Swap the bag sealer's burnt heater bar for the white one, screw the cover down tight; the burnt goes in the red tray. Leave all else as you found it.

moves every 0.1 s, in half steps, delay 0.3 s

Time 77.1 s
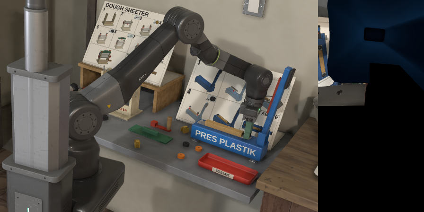C526 R604713639500600500455500411032e529606613

R498498499500524500500
R498498499500506500500
R498498499500494500500
R498498499502456499500
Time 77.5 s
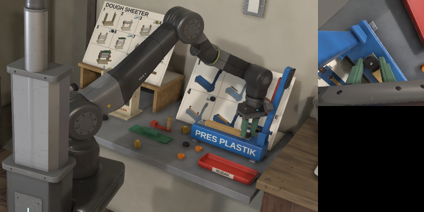C526 R604713639500600499409500458032e529606613

R498498499502418499500
R498498499500402500500
R498498499500400500500
R498498499500398500500
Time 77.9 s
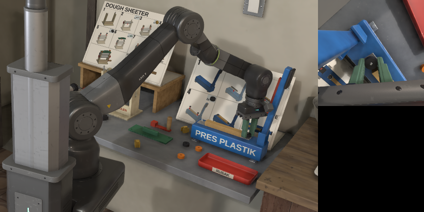C526 R604713639500600500421500439025e529606613

R498498499500404500514
R498498499500438500507
R498498499500476500500
R498498499500494500500
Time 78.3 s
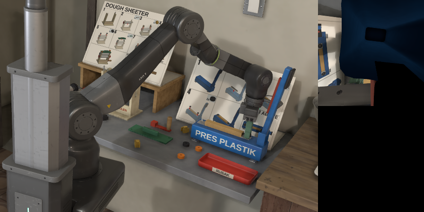C526 R604712639500600500476500403025e529606613

R496498501502506499500
R496498501500544500500
R498498499500582500500
R498498499500598500500
